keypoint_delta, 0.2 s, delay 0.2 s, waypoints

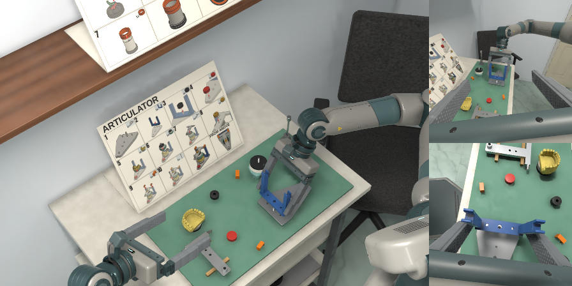R 144 1433 977, -37 88 -29, -63 0 78, 104. L -95 1174 716, 65 33 68, 76 -23 -61, 128. Camera 1522, -1 77 64, 100 2 0

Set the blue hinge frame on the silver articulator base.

R501508500490499510508499490 L500500500501500500501500500
